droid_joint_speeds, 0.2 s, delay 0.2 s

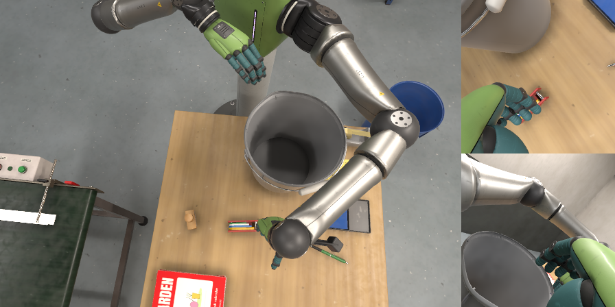R joints 81 9 -56 124 76 -62 24, 278 179 372, 0 46 -89, -1 89 46, 81, tips 15 -1 125, 21 95 125, 4 95 125, -12 96 122, -27 96 106. L joints 116 65 -118 74 -72 90 43, 541 527 200, 46 27 -85, 65 55 52, 76, tips 15 -1 124, 21 -92 125, 4 -92 125, -12 -93 121, -28 -94 107. Camera 631 460 1027, -23 -22 -95, -69 72 0

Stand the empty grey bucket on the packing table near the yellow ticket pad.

done
